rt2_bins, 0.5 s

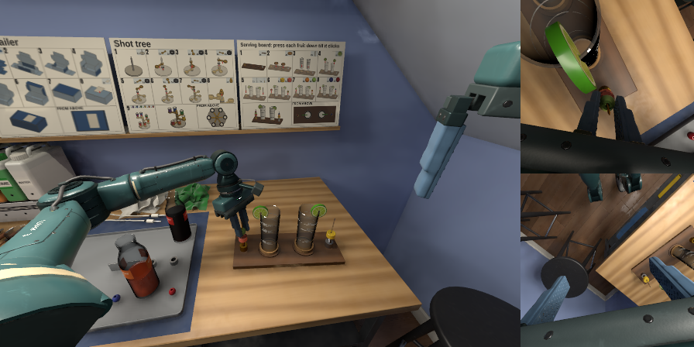R 337 -101 406, 0 0 -100, 0 100 0, 110. L 463 268 96, -6 -25 -97, -98 21 1, 20. Base. Head 26 29. Camera 111 40 510, 79 38 -48, 43 -90 0

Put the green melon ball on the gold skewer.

0 128 128 128 128 128 128 0 128 128 120 128 128 128 232 128 128 128 128 128
